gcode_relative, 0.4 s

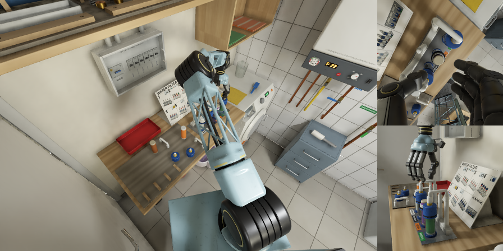R 881 -201 257, -3 -8 -100, -38 -92 8, 54, tips 0 -40 176, 30 38 178, 0 37 178, -30 37 178. Camera 15 189 1045, 61 -12 -78, -19 -98 0

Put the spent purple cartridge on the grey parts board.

G91 G1 X0.3 Y-1.0 Z-38.3 A0.0 B0.0 C0.0 S53.8
